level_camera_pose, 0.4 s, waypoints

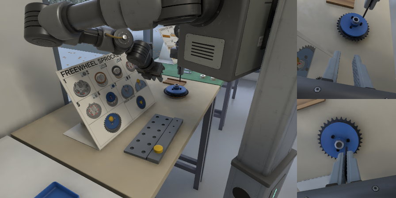R 165 343 979, 0 100 0, 84 0 -54, 5. L 40 328 849, 37 71 61, 86 0 -52, 24. Base. Camera 1358, 0 45 89, 100 0 0
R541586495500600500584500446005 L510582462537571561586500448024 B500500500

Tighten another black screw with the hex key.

R543586495500600500598500517000 L510582462537571560586499448024
